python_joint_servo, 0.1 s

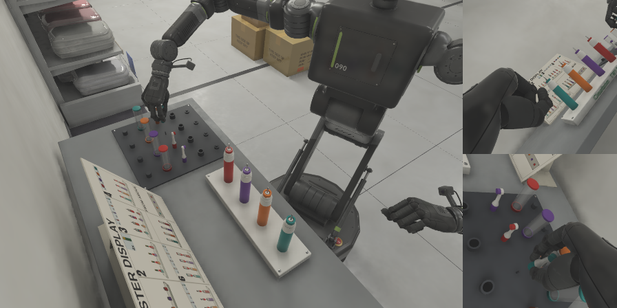R joints 73 95 -91 96 108 -35 -29, 395 -514 87, 0 0 -100, 94 33 0, 6, tips 15 37 124, 24 58 125, 6 58 125, -10 43 56, -22 42 51. L joints 14 83 -51 111 29 39 19, 387 248 118, 55 -57 -61, -25 59 -77, 0, tips 35 -65 102, 21 -42 64, 6 -40 64, -10 -38 59, -22 -37 55. Torso joints 276. Base. Camera 916 159 741, -57 -40 -72, -59 80 2
right.servo_j([1.268, 1.651, -1.581, 1.682, 1.878, -0.604, -0.510])
right.gripper.move(0.006)
right.move_thumb(0.015, 0.037, 0.124)
right.move_index(0.024, 0.058, 0.125)
right.move_middle(0.006, 0.058, 0.125)
right.move_ring(-0.010, 0.043, 0.056)
right.move_little(-0.022, 0.042, 0.051)
left.servo_j([0.238, 1.442, -0.894, 1.931, 0.509, 0.673, 0.328])
left.gripper.move(0.000)
left.move_thumb(0.035, -0.065, 0.102)
left.move_index(0.021, -0.042, 0.064)
left.move_middle(0.006, -0.040, 0.064)
left.move_ring(-0.010, -0.038, 0.059)
left.move_little(-0.022, -0.037, 0.055)
torso.move(0.276)
base.move(0.000, 0.000, 0.000)

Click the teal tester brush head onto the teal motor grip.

right.servo_j([1.301, 1.683, -1.503, 1.730, 1.831, -0.706, -0.434])
right.gripper.move(0.000)
right.move_thumb(0.016, 0.047, 0.121)
right.move_index(0.023, 0.053, 0.124)
right.move_middle(0.006, 0.055, 0.124)
right.move_ring(-0.010, 0.043, 0.055)
right.move_little(-0.021, 0.041, 0.051)
left.move_thumb(0.035, -0.065, 0.101)
